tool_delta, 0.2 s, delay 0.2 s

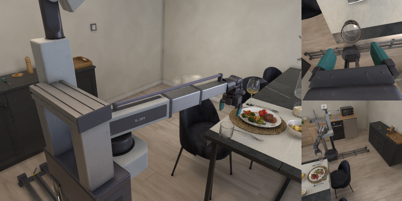R 467 654 1182, 0 100 0, 72 0 -69, 94. Base. Camera 786, 0 44 90, 100 0 0

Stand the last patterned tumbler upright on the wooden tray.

R501499536
